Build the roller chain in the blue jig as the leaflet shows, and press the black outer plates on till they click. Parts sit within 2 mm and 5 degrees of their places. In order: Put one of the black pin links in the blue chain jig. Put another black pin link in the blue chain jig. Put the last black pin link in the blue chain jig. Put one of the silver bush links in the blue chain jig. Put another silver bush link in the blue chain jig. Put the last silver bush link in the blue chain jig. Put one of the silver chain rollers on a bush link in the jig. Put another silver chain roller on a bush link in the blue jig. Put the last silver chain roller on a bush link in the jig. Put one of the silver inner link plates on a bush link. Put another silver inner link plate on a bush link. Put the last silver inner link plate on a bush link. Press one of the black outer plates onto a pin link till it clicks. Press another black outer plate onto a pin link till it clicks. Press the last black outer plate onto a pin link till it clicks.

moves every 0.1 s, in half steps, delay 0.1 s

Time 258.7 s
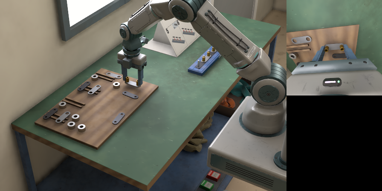C536 R487757634499600498586500449063e536649581

R550440544500474500500
R568456557500472500500
R578476564500470500500
R580490567500470500500
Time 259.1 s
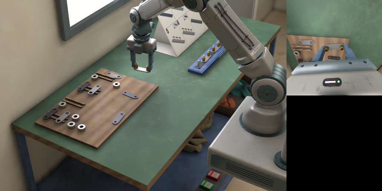C536 R500747646499600498595500468063e545642587

R579496568501470499500
R579500568501470499500
R580500567500470497500
R580500567499470499500
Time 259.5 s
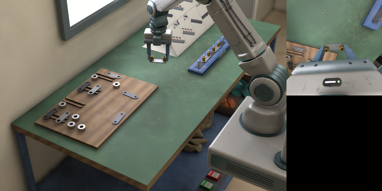C536 R517747660500600498600500490063e552641596

R579500568500470500500
R579500568500470500500
R580500567501470499500
R580498567501470499500
